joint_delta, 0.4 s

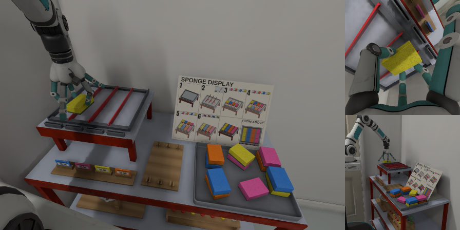R joints -35 27 103 0 50 -57, 496 308 241, 0 0 -100, -5 100 0, 59, tips 0 -37 146, 110 -36 132, 22 31 147, -22 31 146, -107 -35 134. Torso joints 759. Base. Camera 99 -156 596, 76 20 -62, 29 -96 5

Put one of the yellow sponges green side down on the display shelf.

R452551420506527498498t500501500i500500500m500500500r500499500l496499496 B500500500
